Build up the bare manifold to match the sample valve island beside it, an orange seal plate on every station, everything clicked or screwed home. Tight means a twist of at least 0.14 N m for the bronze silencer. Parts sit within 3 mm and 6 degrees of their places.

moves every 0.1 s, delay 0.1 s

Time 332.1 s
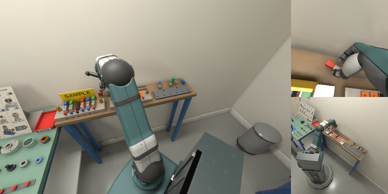C544 R419636409470592475505528596016t515525624i515569625m506544574e477547323 E447544

R500501500
R500509499
R500516499
R500519500
R501517500
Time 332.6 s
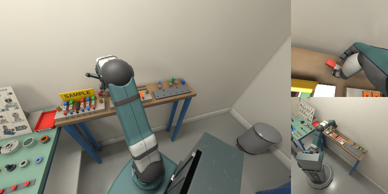C544 R419639409470592475505528596017t515524624i515569625m506544574e477547324 E447544

R501510500
hold
R500500500
Rt500505500i500495500
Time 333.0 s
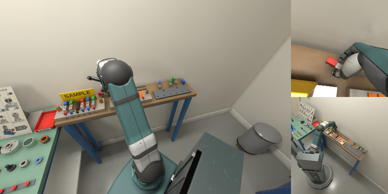C544 R419643409470592475505528596017t515524624i515569625m506544574e476548325 E447544

hold
R500500500t500505500i500494500
Rt500504500i500494500
Rt500504500i501494500
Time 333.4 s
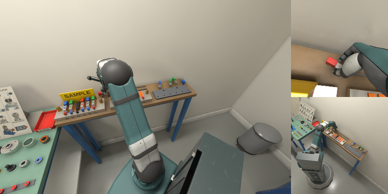C544 R419643409470592475505528596009t515529624i515564626m506544574e476548325 E447544

Rt500504500i500499500
Rt501502499i501496498
Rt501503499i501495498m500500497
Rt500504499i501493499
Rt500505499m500500497
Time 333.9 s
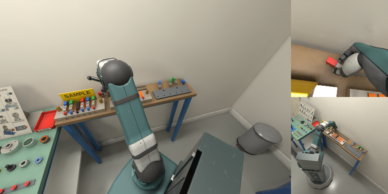C544 R419644409470592475505528596007t515530624i516562625m506544574e476548325 E447544

Ri500495499m500500497
hold
hold
R503501499502509506500
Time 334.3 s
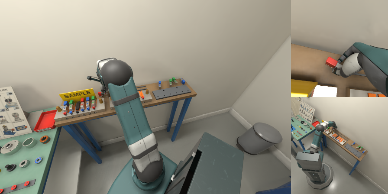C544 R419643409470592475505528596007t515530624i515561626m507544570e476548325 E447544

R506501499503519513500
R508501499503525517500
R509503499503525519500
R508503499502522517500
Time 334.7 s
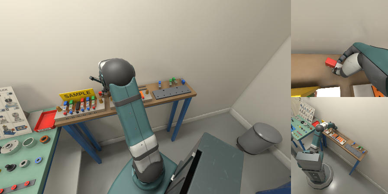C544 R420644409452587487522527594007t515530624i515561626m507544569e478546322 E447544

R506502499501517514500t500504499i500497499m500500499
R503502500501510508500t500501500i500499500
R502501500t500499500i500501500m500500501
Rt500497500i499504500m500500501
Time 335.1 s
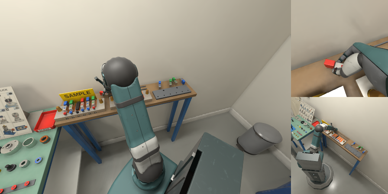C544 R421644410434575503539530587007t515530625i515560626m507544569e480544320 E447544

R500500500500500500500t500495500i499506500
Rt500493500i499509500m500500502
Rt500496500i500506500
Rt500499500m500500502
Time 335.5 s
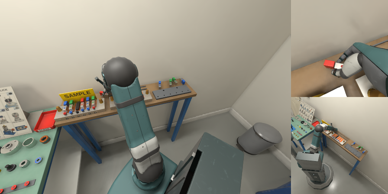C544 R422644409434575504539530587016t515524625i515566626m507544570e480544320 E447544

Rt500501500m500500502
hold
Rm499500502
Rt500501500
Rm500500501
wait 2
R500492501501498498500t500489500i500511500m500500501
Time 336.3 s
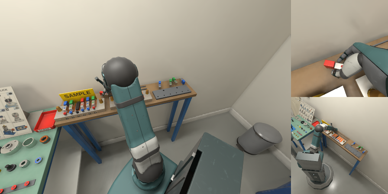C544 R422644410434575503539530587017t515524625i515570626m506544574e480544319 E447544

R500485501502494496500t500477500i500523500
R499486501506486491500t500477500i500522500
R498492500510478485500
R496493501513471481500
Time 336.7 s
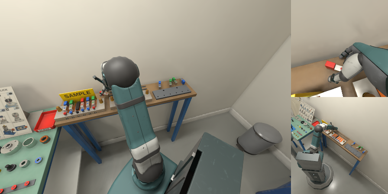C544 R422640410441581499529522593049t515503625i515592626m506544575e481543318 E447544

R495493500515468478500
R495493499516466477500
R495493499516465477500
R495494498517465476500
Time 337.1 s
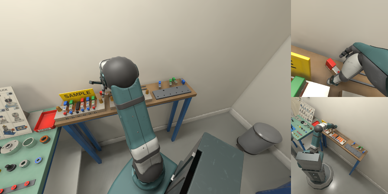C544 R421637410471596498485498599054t515499625i515594626m506544575e481543317 E447544

R495495497517465476500
R495495497517466476500
R495495496517466476500
R496496496517467477500
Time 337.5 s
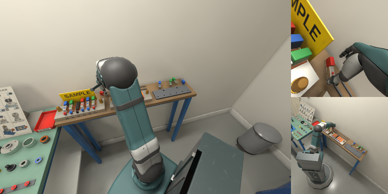C544 R421635410503599515437490577054t515499625i515594626m506544575e480542316 E447544

R498497496516470479500
R498498496513477483500
R498499497509484488500
R499499499505491494500
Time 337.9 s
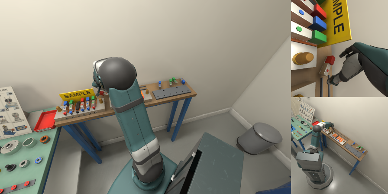C544 R420634409519590540411498545054t515499625i515594626m506544575e480541314 E447544

hold
hold
hold
R499510500495499495500
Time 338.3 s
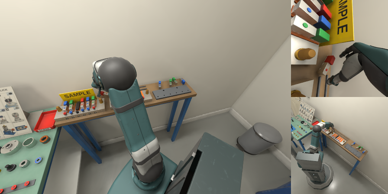C544 R420633409520588544409500541054t515499625i515594626m506544575e480541314 E447544

R498519500490497491500
R498523501491497492500
R499521500495498496500
R500513499
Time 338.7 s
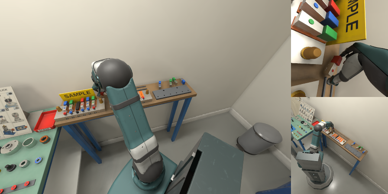C544 R420641409527590535408513537054t515499625i515594626m506544575e477544318 E447544

R499505500500500500500
R500500500500500500500
Rt500503500i500497500
hold
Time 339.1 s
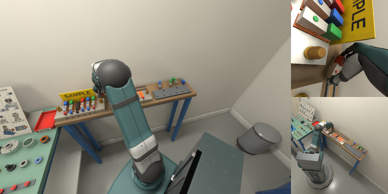C544 R420643409528590535408514537054t515499625i515594626m506544575e475546320 E447544

Rt500503500i500497500
Rt500503500i500497500
Ri500497500
Rt500503500i500497500
Rt500503500i500497500
Ri500502500
Rt500501500i500498500m500500499
Rt500502500i500497500m500500497
hold
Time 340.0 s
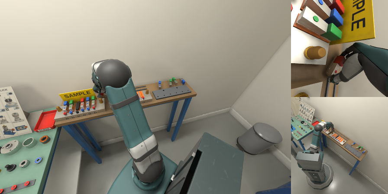C544 R420643409528590535408514537047t515505625i515590626m506544575e475545320 E447544

Rt500503500i500497500m500500497
Ri500497500m500500497
Rm500500497
Ri500496500
R500500500499501501500t500503500
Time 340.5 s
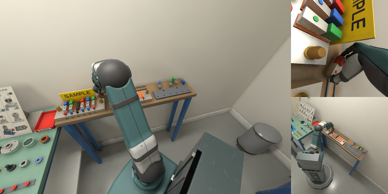C544 R420643409528590535408514537046t515505625i515588625m506544569e475546320 E447544

R500499501495509504500m500500499
R500499503491517508500
R501499504488524510500
R501500504486527511500
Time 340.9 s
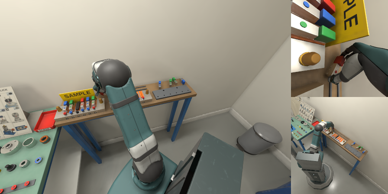C544 R420643409525594522414511550046t515505625i515588625m506544568e475546321 E447544

R501499504486528511500
R502500503487527511500
R502500503490524509500
R502500502492519507500i500497500
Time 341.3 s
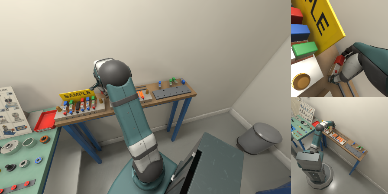C544 R420643409513599495439512578046t515505625i515588625m506544568e475548324 E447544

R501500501495511504500t500501500i500499500
Rt500499500i500501500
Rt500497500i500503500
Rt500495500i500504500
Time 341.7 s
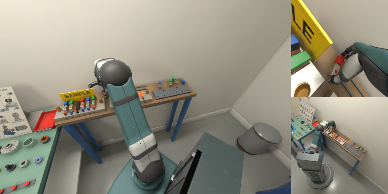C544 R420643409507599488449514585047t515504624i515589625m506544568e475548325 E447544

Rt500496500
Rt500498500i500503500m500500503
Rm500500504
Rm500500505
hold
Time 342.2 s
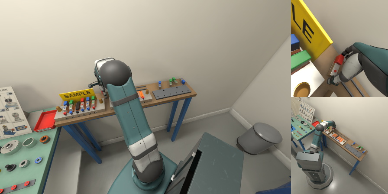C544 R420643409507599488449514585053t515500625i515593625m506544571e475548325 E447544

hold
R500498499505497501500m500500501
R500496498510494502500
R500495496511493502500
